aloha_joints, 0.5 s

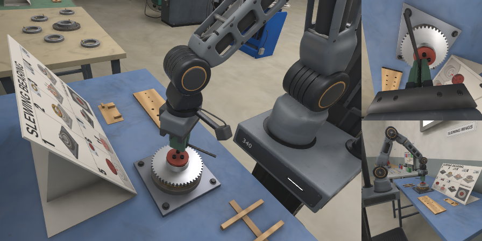R joints 12 14 121 1 45 -132, 428 -75 114, 0 1 -100, 87 49 0, 5. Torso joints 505. Base. Camera 652 214 482, -47 -61 -63, -83 55 8
[0.205, 0.248, 2.105, 0.011, 0.794, -2.297, 0.05, 0.505, 0.000, 0.000, 0.000]

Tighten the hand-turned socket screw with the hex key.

[0.206, 0.257, 2.107, 0.012, 0.782, -2.298, 0.00, 0.505, 0.000, 0.000, 0.000]
